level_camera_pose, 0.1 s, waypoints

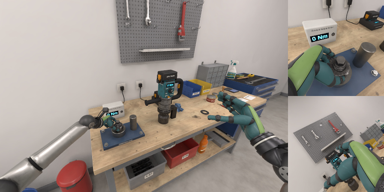R 263 209 357, -76 -4 65, 60 -40 69, 96, tips 15 -12 123, 21 106 124, 4 106 125, -13 107 122, -28 104 102. L -176 504 596, 63 76 16, 25 -1 -97, 35, tips 16 -12 125, 17 -80 126, 6 -43 66, -9 -40 59, -21 -39 53. Camera 584, 0 43 90, 100 0 0
R566552339424496565560460569096t500500500i500500500m500500500r500500500l500500500 L456626399563576516525499403035t500500500i500500500m500500500r500500500l500500500

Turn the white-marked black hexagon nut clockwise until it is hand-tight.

L456626400564576491487499401020t502461490i503537489m500499497r500499499l500498498
